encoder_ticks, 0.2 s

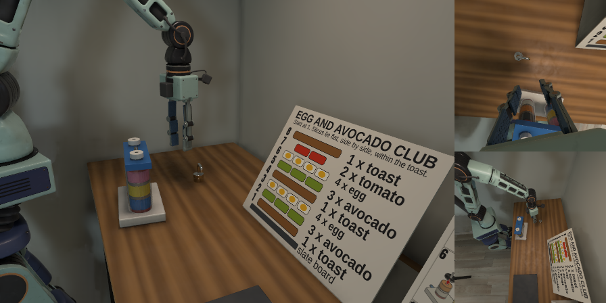R joints 29 19 8 114 -4 48 -16, 425 -156 156, -1 0 -100, -4 -100 0, 49. Torso joints 405. Base. Camera -150 -876 452, 69 64 -34, 69 -73 1
2375,2265,2143,3346,2005,2592,1866,49,405,0,0,2048

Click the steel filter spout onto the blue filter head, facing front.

2388,2296,2176,3323,1985,2585,1726,49,405,0,0,2048
